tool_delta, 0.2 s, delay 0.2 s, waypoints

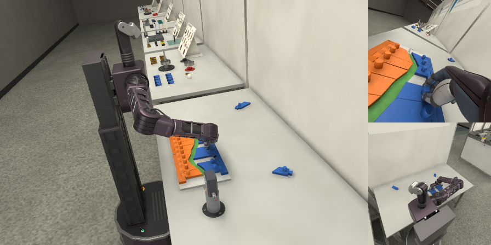R 11 746 1124, -16 97 20, 24 -16 96, 6, tips 14 31 104, 23 53 107, 4 46 104, -9 36 47, -18 32 46. Base. Camera 773, -6 47 88, 99 13 0

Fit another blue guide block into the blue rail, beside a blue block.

R500500500500500500526t499488500i498512498m500517501r500499504l500500503 B500500500
